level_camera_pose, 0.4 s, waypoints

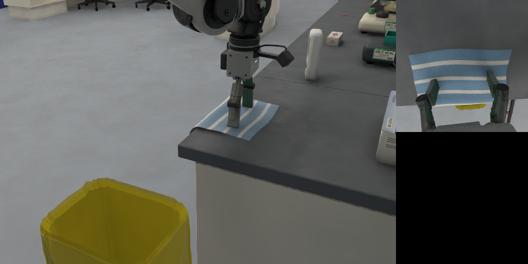R 94 387 814, 0 100 0, -38 0 -93, 100. Base. Camera 1295, 0 47 88, 100 1 0
R524597453500600500462500407100 B500500500

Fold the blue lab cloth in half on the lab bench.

R523593454503600499460500408099
